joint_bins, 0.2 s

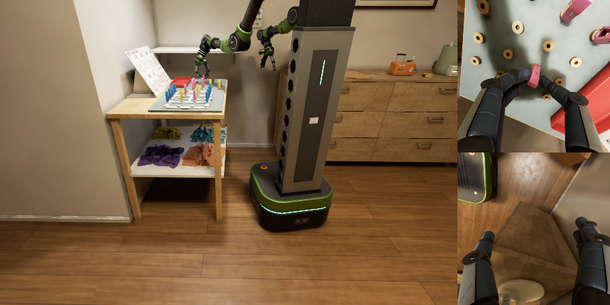R joints -23 55 21 -1 -116 4, 618 0 867, 2 -6 -100, 94 35 0, 126, tips 0 -75 146, 12 74 147, -12 74 147. L joints 27 25 68 -33 -85 -104, 551 510 825, 2 -11 -99, -21 97 -11, 11, tips 0 15 145, 12 -13 147, -12 -12 147. Torso joints 657. Base. Camera -1268 636 1188, 87 -15 -48, -17 -99 0

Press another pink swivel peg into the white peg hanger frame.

128 128 128 128 128 128 255 128 128 128 128 128 128 128 128 128 128 128 130 128 126 127 6 128 126 128 128 130 128 128 130 128 128 128 128 128
